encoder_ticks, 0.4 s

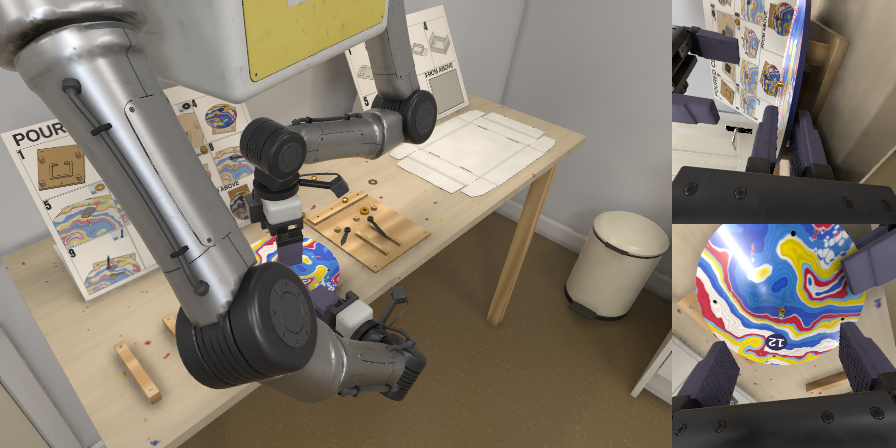R joints -15 17 -83 125 -13 -106 23, 5 2 110, 0 0 -100, -83 55 0, 94. L joints -38 8 -68 56 -139 -90 46, -83 18 28, 97 -23 0, 0 -1 -100, 15. Torso joints 542. Base. Camera -399 448 624, 43 -65 -63, -83 -56 1
1882,2243,1107,3470,1901,844,2308,94,1619,2140,1279,2681,466,1023,2577,15,542,0,0,2048

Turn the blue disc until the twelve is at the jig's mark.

1886,2258,1121,3402,1915,927,2316,94,1620,2139,1279,2678,467,1022,2579,15,542,0,0,2048
